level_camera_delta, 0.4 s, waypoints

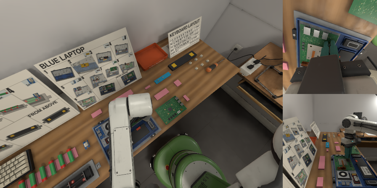R -3 527 83, 0 100 -1, 90 0 -44, 7. Base. Head -35 68. Camera 569, 0 93 38, 100 0 0

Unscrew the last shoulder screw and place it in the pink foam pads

R500500500501394500493 B500500500
